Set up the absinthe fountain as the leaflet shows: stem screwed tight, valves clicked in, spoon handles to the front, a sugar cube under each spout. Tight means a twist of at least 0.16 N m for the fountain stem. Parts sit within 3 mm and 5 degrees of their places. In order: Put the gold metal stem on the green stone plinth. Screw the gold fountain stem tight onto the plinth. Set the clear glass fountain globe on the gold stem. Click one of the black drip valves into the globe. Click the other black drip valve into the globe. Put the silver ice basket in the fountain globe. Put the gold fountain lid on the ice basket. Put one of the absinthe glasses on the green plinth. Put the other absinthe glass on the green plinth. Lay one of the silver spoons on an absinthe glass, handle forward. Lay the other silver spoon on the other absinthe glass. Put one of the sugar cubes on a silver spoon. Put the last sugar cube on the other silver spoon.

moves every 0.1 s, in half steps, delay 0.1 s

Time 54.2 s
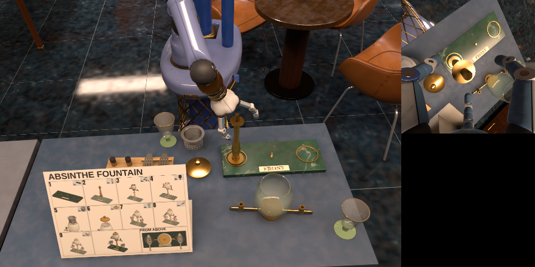C548 R523706449536593511548491413110t500437646i555531647m446532646e477604506

R500492506485476520500
R503492508485476520500
R502494506485474520500
R501496504489472516500
R501498504491472511500
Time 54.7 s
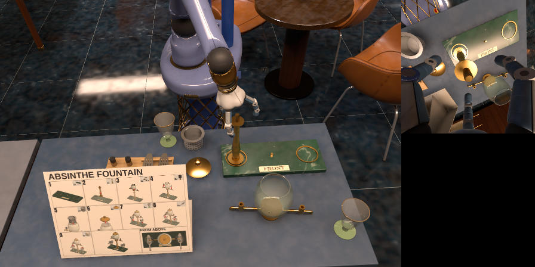C548 R523705451518598504569491428110t500437646i555531647m446532646e482601511

R501500502492468509500
R499502503496466506500
R501502502497466503500
R500502500497466503500
R501502502497466503500
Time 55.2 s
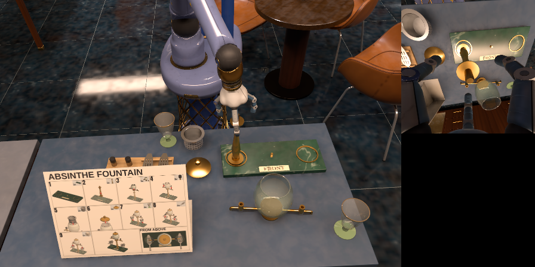C548 R523705451511599503587492452110t500437646i555531647m446532646e483602510

R501504502497466503500
R501504502497466503500
R503502501497466503500
R503500501497466503500
R501500502497466503500
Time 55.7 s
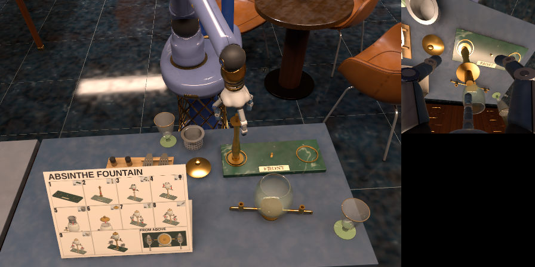C548 R523706451507600503598494483110t500437646i555531647m446532646e482602509

R499502503497466503500
R499504503497466503500
R500502500497466503500
R500502500497466503500
R498502501495466504500
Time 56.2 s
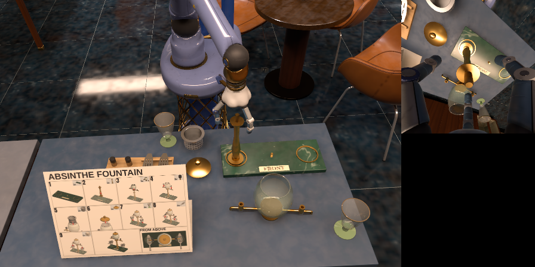C548 R523706451503600502599497515110t500437646i555531647m446532646e482603508

R499502503497466503500
R501502502499466503500
R500504500499466503500
R500504500498466501500
R501502502500466500500
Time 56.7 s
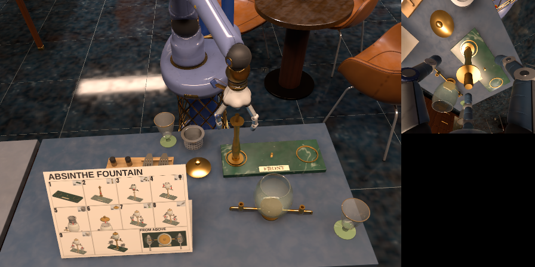C548 R523707451500600500589500545110t500437646i555531647m446532646e481603508

R498502501500464500500
R500504500500464500500
R500504500500466500500
R499504498500466500500t500506500i498499500m503498500
R499504498500466500500t500512500i493496500m508495500
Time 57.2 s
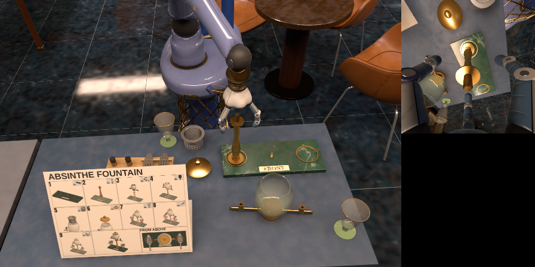C548 R523708451500600500570500571110t500437646i555531647m446532646e479604506

R500504500500466500500t500513500i490494500m511493500
R501504502500466500500t500508500i490494500m511494500
R501504502500464500500i490494500m510494500
R500502500500466500500t500502500i491495500m505497500
R500502500500466500500t500504500i496498500m504497500
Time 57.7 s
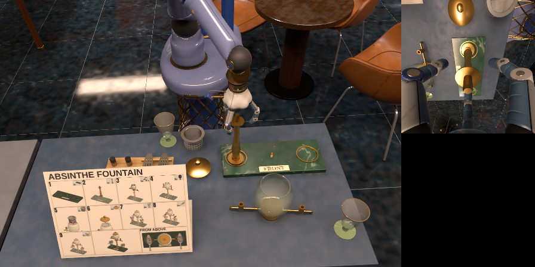C548 R523709451500600500543500590081t500450646i542524647m460523646e477605504

R500504500500466500500t500504500i497498500
R498504501500466500500t500505500m502499500
R498502501499466498500t500502500i496498499m504498500
R500502500499466498500t500507499i489494498m510494498
R500504500500464500500t500502500i497499500m502499500
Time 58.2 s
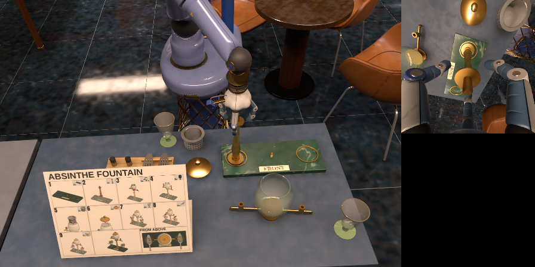C548 R523710451501600500513500599070t500456646i536521646m464521646e474607503

R500504500500466500500i503502500m497502500
R500504500500470500500t500498501i506503501
R500502500500476500500
R500502500500482500500
R500502500500488500500
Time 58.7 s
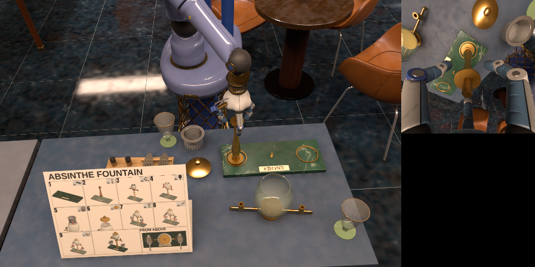C548 R523711451500600501486499599070t500457647i537521647m463521646e473608501

hold
hold
hold
R501502502498500501500
R503504501t500503500i497499500m502499501
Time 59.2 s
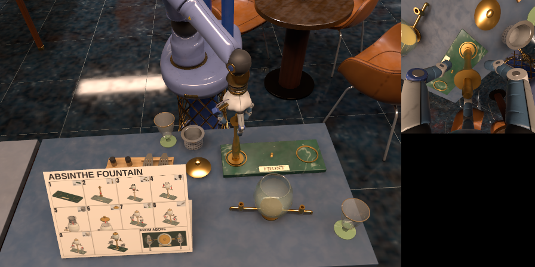C548 R523712451500600500482500598070t500457647i537521647m463521646e473608501

R503504501t500505500i496498500m504498501
Rt500506500i496498500m504498500
Rt500506500i496497500m505497500
Rt500506500i495497500m505497500
Rt500506500
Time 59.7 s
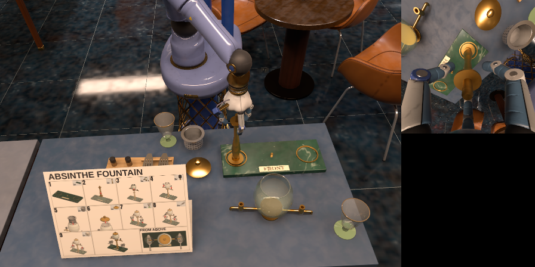C548 R524712451500600500482500598057t500465647i532518647m468518647e473608501

Rt500506500i495497500m504497500
Rt500506500i495497500m505497500
Rt500506500i495497500m505497500
Rt500506500i495497500m505498500
Rt500506500i495497500m505497500
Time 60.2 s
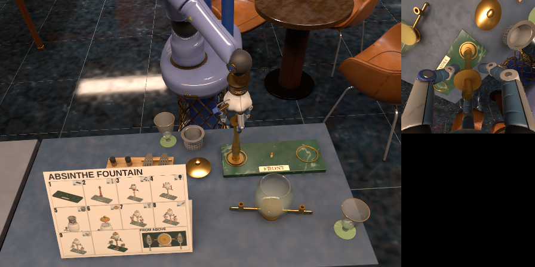C548 R524712451500600500482500598040t500474647i525514647m475514647e473608501

Rt500506500i495497500m505497500
Rt500501500i495497500m505497500
Ri495497500m505497500
Ri495497500m505497500
Ri495497500m505497500
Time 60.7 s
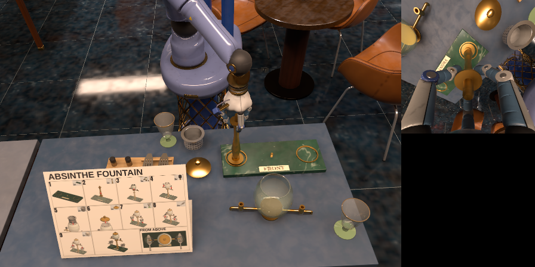C548 R524712451500600500482500598027t500476647i518510647m482510647e473608501

Rt500500499i495497500m505497500
Ri495497500m505497500
Ri499500500m505497500
Rt500506498i493496496m506497496
Rt500515495i483491490m516491490
Rt500517493i480488487m519489487
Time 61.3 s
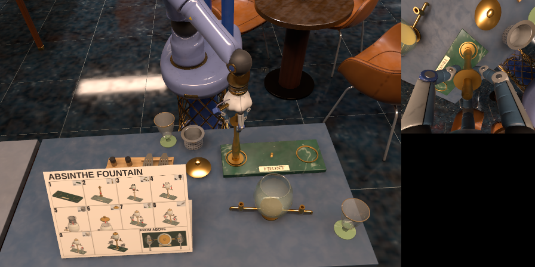C548 R524712451500600500482500598021t500477646i514508647m486508647e473609501

hold
Rt500513494
Rt500512495
Ri481488488
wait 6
R499496498
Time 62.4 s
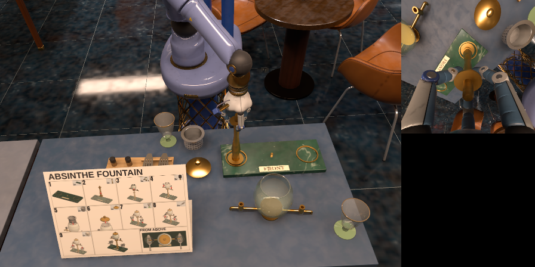C548 R524713451500600501482499598018t500480645i513508646m487508646e473609500

hold
R502496499
hold
R500496500t500511496m519490488
hold
R500494500
hold
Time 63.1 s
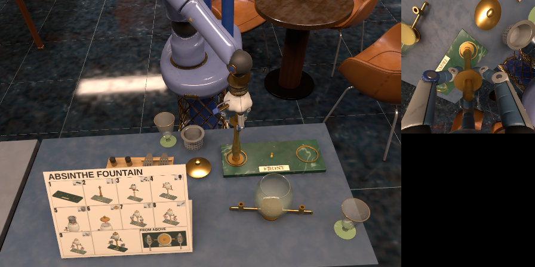C548 R524712451500600501482499598018t500480646i513508646m487508646e473609500

R500492500
R499490498
R499490498
R500492500
Ri479488486m521490487
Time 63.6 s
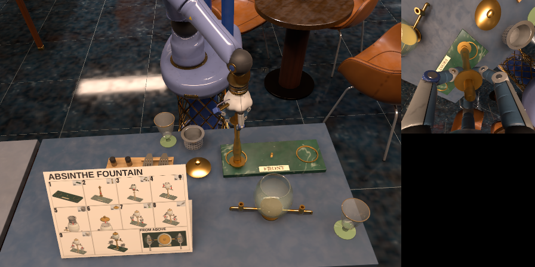C548 R524711451500600500482500598016t500482645i513507646m488507646e473608501

Rt500512494i476487484m522489485
Rt500515493i474485481m525487482
Rt500515492i473485480m526487481
Rt500515493
hold
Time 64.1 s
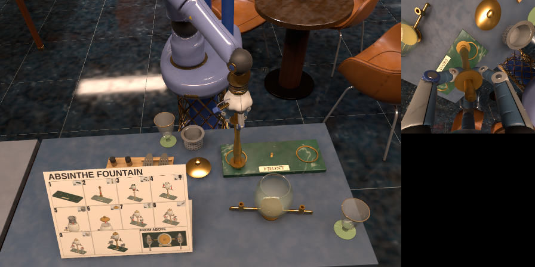C548 R524711451500600500482500598015t500482645i513508646m488508646e473608501

hold
R500492500
R501488502
R501484502
R500482500
R500478500
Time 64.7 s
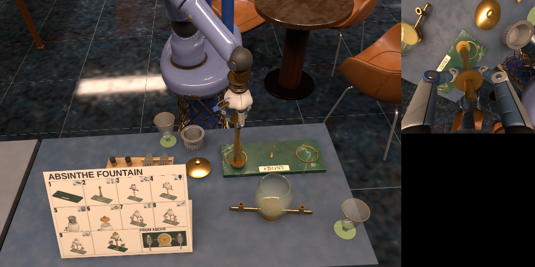C548 R524709451500600500482500598015t500482645i513508646m488508646e473608502

R500472500t500514493i472486479
R501470502
R505472503
R514482504
R524490503502498499500
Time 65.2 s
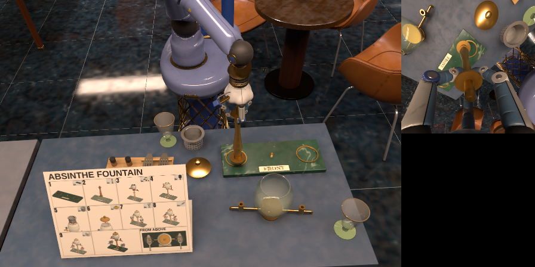C548 R524704451500600500482500598015t500482645i513508646m488508646e473606504

R528494503504498501500
R530496503t500514494m527488481
R530498503503500501500
R531496504
R531496504502500499500
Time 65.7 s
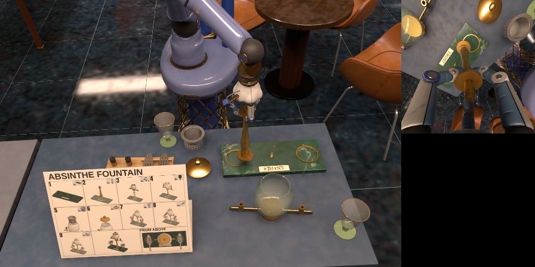C548 R533703452499600503481497598015t500482645i513508646m488508646e478609500

R531496504504500501500
R530496503
R530496503503500501500
R530494503502502499500
R528494503504500499500
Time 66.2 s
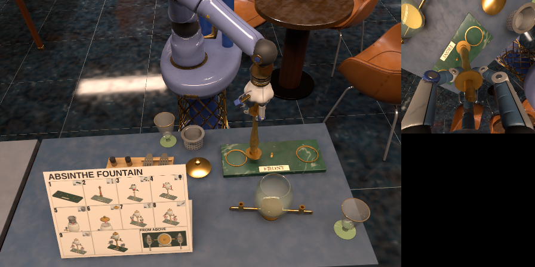C548 R541703453498600506481494598015t500482645i513508646m488508646e483612497

R528496501504500499500
R530496503503500501500
R528496503503500501500
R528496503503500501500
R528498503502500499500
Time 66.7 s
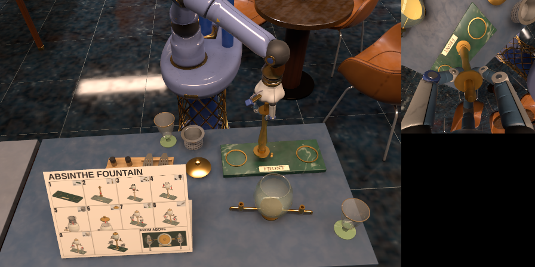C548 R549703454498600509481490598015t500482645i513508646m488508646e488616494

R528500503502500499500
R524502503
R518506503
R515506501t500513494i471486478m527489480
R513504502
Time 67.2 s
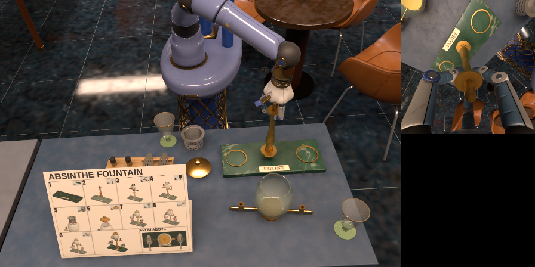C548 R555705454498599511482489598015t500482645i513508646m488508646e492619491

R511502501
R507500502
hold
hold
R500494500
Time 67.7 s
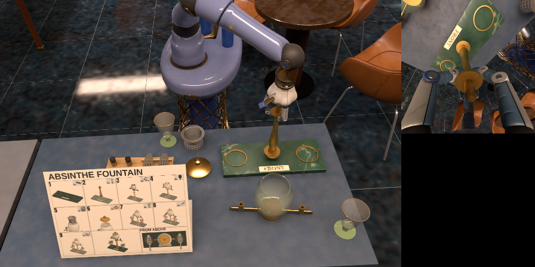C548 R557706454498599511481489598015t500482645i513508646m489508646e494620491

hold
R500496500
R500498500
R502500499503500501500t501512495
R502500499
R502500499
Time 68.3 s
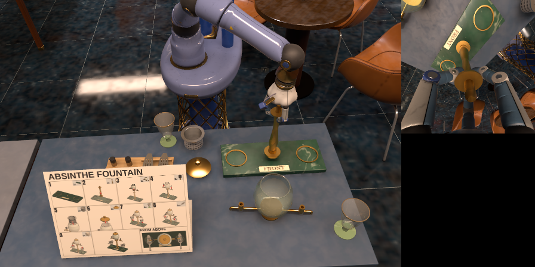C548 R558707454497599512482488598015t500482645i513508646m489508646e494621490

R502500499
R502500499
R502500499
hold
R500498500
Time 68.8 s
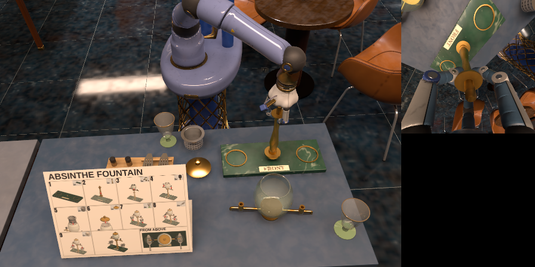C548 R558708454497599512482488598015t500482645i513508646m489508646e495621490

R498500501
hold
R498498501
R501498502
R501500502
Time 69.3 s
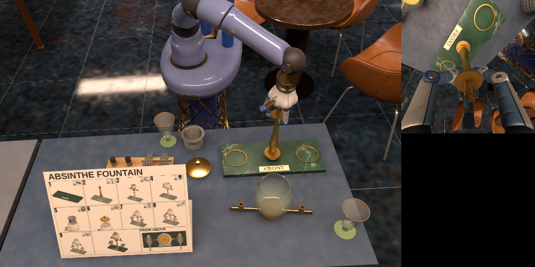C548 R558709454497599512482488598015t500482645i513508646m489508646e495622490

R499500503
R498500501
Rt501511495i470486477m528489480
R501498502
R501498502
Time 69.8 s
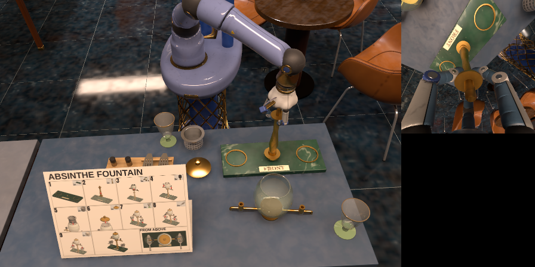C548 R558709454497599512482488598015t500482645i513508646m489508646e495622489

R501498502
R500500500
hold
R498498501
R498498501
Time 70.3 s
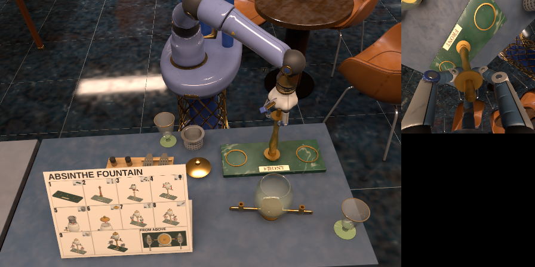C548 R558710454497599512482488598015t500482645i512508646m489508646e495622489

hold
R500498500
R500498500
R500500500
R500500500
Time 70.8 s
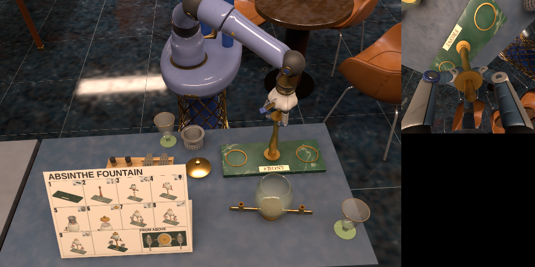C548 R558711454497599512482488598015t500482645i512508646m489508646e495622489

R500496500t501510496i471487479
hold
Rt501510496i470486478
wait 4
R500496500500504500500
R500496500500512500500
R500498500500524500500
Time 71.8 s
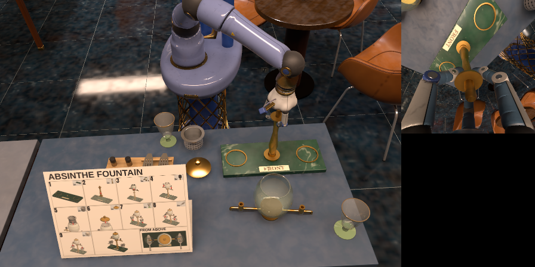C548 R558711454498599512485488598015t500482645i512508646m489508645e495622489

R500498500500532500500
R500498500500538500500
R500498500500540500500
R500498500500538500500
R500498500500538500500
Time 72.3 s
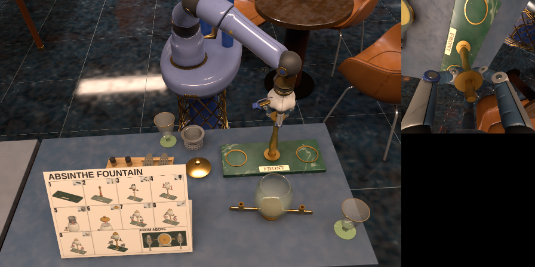C548 R558711454501599512515488598015t500482645i512508646m489508645e495621490

R500498500500540500500
R500498500500540500500
R500498500500538500500
R500498500500538500500
R501498502500538500500
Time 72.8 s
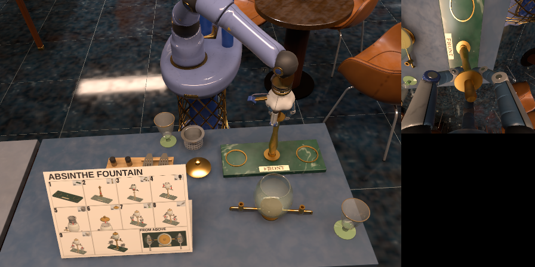C548 R558711454506599510552488585015t500482645i512508646m489508645e495617493

R501496502500538500500
R500496500500540500500t501510496i469486476m526489481
R500498500500540500500
R501498502500538500500
R501496502500538500500t501510496i470487477
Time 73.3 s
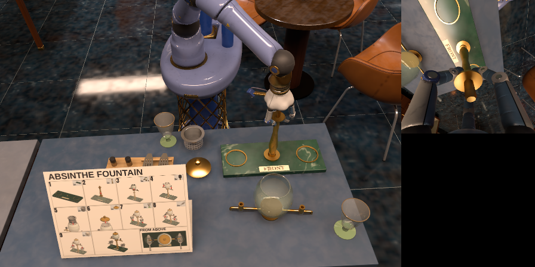C548 R558711454509599508579488561015t500482645i512508646m489508645e496615496

R500498500500538500500
R501498502500538500500
R501496502500538500500
R501498502500540500500t501511496i470486476
R500498500500540500500
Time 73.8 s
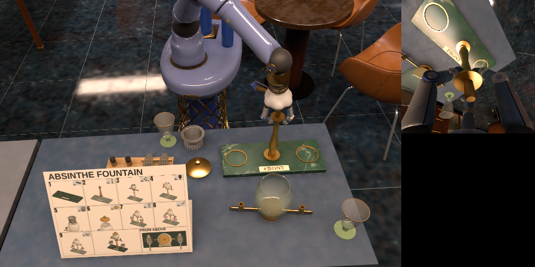C548 R558711454511599504595488529015t500481645i512508645m490508645e497612499

R501496502500538500500
R501498502500538500500
R501498502500540500500
R501496502500540500500
R501498502500538500500t501512495m525489482
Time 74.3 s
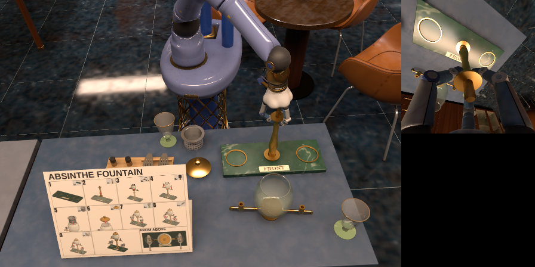C548 R558711454512599500599488497015t500481646i511508645m490508645e498610502

R501498502500538500500
R501498502500538500500
R501496502500540500500
R501496502500540500500
R501498502500538500500
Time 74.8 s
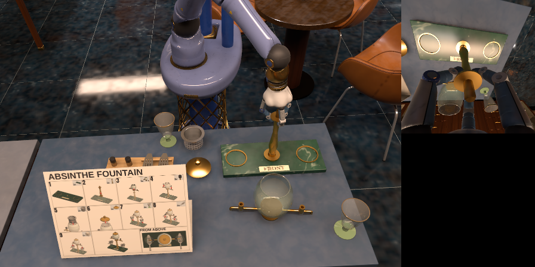C548 R558711454511599496590488459015t500481646i511508645m489508645e501608506

R501498502500538500500
R503498501500540500500
R503498501500538500500
R501498502500538500500
R503498501500538500500
